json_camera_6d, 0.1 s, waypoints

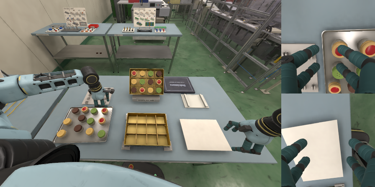R 425 205 423, 0 64 77, -17 75 -63, 70, tips 19 -43 131, 19 43 131, -19 43 131, -19 -43 131. L -234 59 599, 0 64 77, -2 77 -64, 30, tips 19 23 131, 19 -23 131, -19 -23 131, -19 23 131. Base. Head 15 50. Camera 1428, 0 -64 -77
{"right": {"position": [0.425, 0.205, 0.423], "rotation": [0.985, 0.134, -0.111, -0.174, 0.755, -0.632], "gripper": 0.070, "thumb": [0.019, -0.043, 0.131], "index": [0.019, 0.043, 0.131], "middle": [-0.019, 0.043, 0.131], "ring": [-0.019, -0.043, 0.131]}, "left": {"position": [-0.234, 0.059, 0.599], "rotation": [1.000, 0.017, -0.014, -0.022, 0.767, -0.642], "gripper": 0.030, "thumb": [0.019, 0.023, 0.131], "index": [0.019, -0.023, 0.131], "middle": [-0.019, -0.023, 0.131], "ring": [-0.019, 0.023, 0.131]}, "base": [0.000, 0.000, 0.000], "head": [0.259, 0.872]}

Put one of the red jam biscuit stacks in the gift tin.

{"right": {"position": [0.425, 0.203, 0.425], "rotation": [0.984, 0.133, -0.115, -0.175, 0.755, -0.632], "gripper": 0.069, "thumb": [0.019, -0.043, 0.130], "index": [0.019, 0.043, 0.131], "middle": [-0.019, 0.043, 0.131], "ring": [-0.019, -0.043, 0.131]}, "left": {"position": [-0.233, 0.059, 0.601], "rotation": [1.000, 0.025, -0.017, -0.030, 0.763, -0.645], "gripper": 0.030, "thumb": [0.019, 0.024, 0.131], "index": [0.019, -0.024, 0.131], "middle": [-0.019, -0.023, 0.131], "ring": [-0.019, 0.023, 0.131]}, "base": [-0.025, -0.006, 0.000], "head": [0.254, 0.873]}
